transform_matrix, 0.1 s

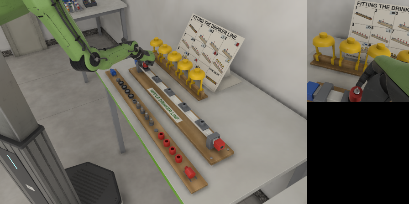R 564 -241 100, 29 33 -90, 75 -66 0, 19, tips 15 23 124, 15 70 125, 7 43 68, -10 41 61. Base. Camera -457 -821 786, 68 37 -63, 43 -90 -7
matrix: 0.594 0.751 0.289 0.564 0.675 -0.661 0.328 -0.241 0.438 0.001 -0.899 0.100; gripper: 0.019; thumb: 0.015 0.023 0.124; index: 0.015 0.070 0.125; middle: 0.007 0.043 0.068; ring: -0.010 0.041 0.061
base: 0.000 0.000 0.000

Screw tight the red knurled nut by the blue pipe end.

matrix: 0.562 0.800 0.210 0.565 0.751 -0.600 0.276 -0.241 0.347 0.003 -0.938 0.100; thumb: 0.016 0.023 0.124; index: 0.015 0.071 0.125; middle: 0.007 0.043 0.073; ring: -0.010 0.040 0.066
